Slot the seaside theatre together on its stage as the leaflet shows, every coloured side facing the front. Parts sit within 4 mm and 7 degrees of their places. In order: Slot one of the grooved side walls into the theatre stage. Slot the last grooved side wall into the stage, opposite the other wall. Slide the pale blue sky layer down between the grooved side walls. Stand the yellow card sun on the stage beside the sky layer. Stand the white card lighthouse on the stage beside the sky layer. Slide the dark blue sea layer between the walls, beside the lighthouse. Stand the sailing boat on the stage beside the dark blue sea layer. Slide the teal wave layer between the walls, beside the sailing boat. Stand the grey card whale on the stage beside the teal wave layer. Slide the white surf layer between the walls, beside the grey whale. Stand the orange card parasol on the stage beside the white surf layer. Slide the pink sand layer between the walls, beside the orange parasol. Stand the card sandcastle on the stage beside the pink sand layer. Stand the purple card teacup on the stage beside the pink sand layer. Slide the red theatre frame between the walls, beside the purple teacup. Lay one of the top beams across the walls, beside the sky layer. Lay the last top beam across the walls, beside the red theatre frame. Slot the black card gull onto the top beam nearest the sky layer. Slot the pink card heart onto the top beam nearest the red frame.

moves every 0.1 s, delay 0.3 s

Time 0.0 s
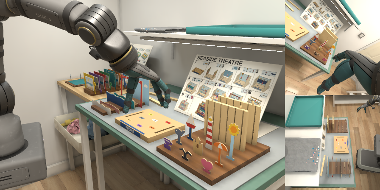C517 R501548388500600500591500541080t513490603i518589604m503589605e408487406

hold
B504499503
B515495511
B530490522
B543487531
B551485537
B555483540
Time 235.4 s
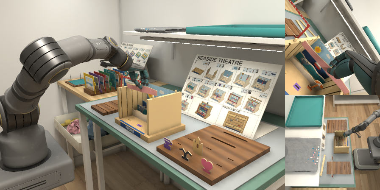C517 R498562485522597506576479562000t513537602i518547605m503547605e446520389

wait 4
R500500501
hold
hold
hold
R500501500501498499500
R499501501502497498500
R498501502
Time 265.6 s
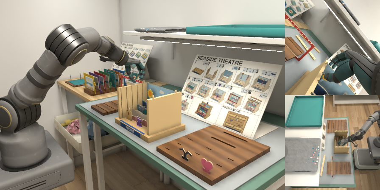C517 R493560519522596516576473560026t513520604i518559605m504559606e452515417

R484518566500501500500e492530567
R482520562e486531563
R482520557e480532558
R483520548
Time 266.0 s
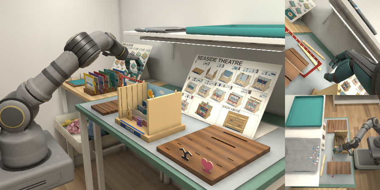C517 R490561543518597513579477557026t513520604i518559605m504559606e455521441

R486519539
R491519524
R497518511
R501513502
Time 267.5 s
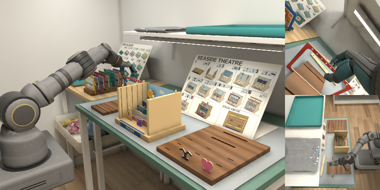C517 R481574570519597514579477557026t513520604i518559605m504559606e445537468

Rt502518499i500492501m500489500
Ri500492501
Ri500492500m500494500
hold
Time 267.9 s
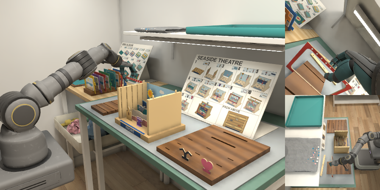C517 R481574570519597514579477557020t513523605i518556605m504556605e445537468

Rt500504498m500498499
Rt500506497i500496499
Rt500507496i499495498m500497498
Rt500508495i499494497m500496498
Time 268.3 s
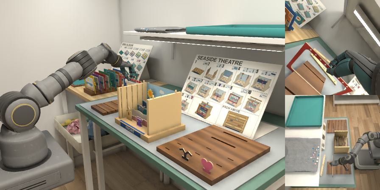C517 R481574570519597514579477557000t515536604i518548606m503549606e445537468

Rt499510495m500495497
Rt499511496i499493497
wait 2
R500498499
R500496499
R500493499
R500490499
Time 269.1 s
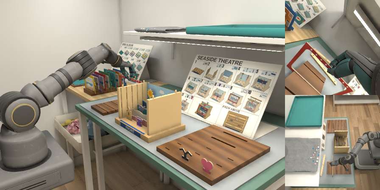C517 R481574570519597514579477557000t513537603i517548605m503548605e445537468

R500488499
R501487499
R501490499
hold
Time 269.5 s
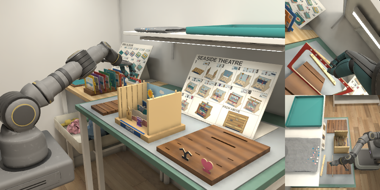C517 R480571570519597514579477557000t513537603i517548605m503548605e445536468

hold
hold
R500488497
R499474495
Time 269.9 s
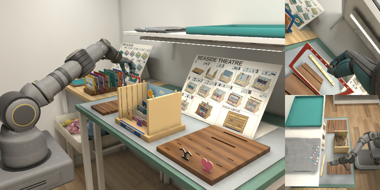C517 R481569570519597514579477557000t513537603i517548605m503548605e444535468

R496458489
R493448482e499479488
R491444472
R491443465499500500500
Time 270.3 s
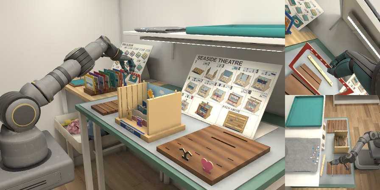C517 R480563569519597514579477557000t513537603i517548605m503548605e444534468

R493446457
R495451450499499500500
R500458443e508469448
R504466439e507473443
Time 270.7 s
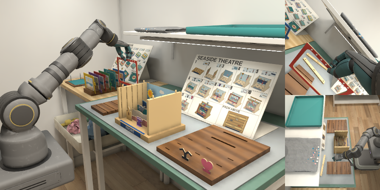C517 R477544560519597514579476557000t513537603i517548605m503548604e444525461

R508474436499500500500e505478440
R511480434498500500500e501482438
R515485433498499500500e501489437
R517489432e502496438
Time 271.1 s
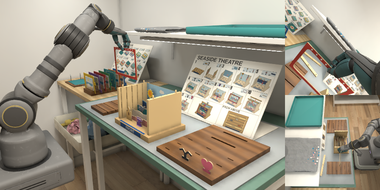C517 R477530541520597514578476558000t513537603i517548605m503548604e446514444

R519492432498499500500e503504439
R519493432e504510442
R519495433498499500500
R518499435
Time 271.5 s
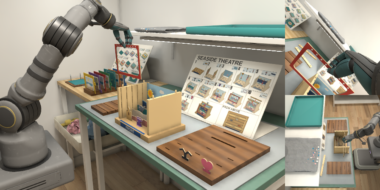C517 R481525518520597513577476559000t513537603i517548605m503548604e446509422

R515506443498499500500
R512513453
R508519469
R505522483
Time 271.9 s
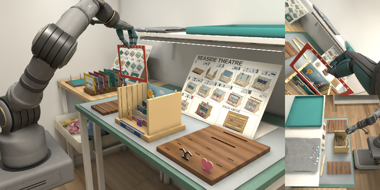C517 R487524495521597511576477560000t513537603i517548605m503548604e447514402

R502521494
R501517499
R500511500
hold
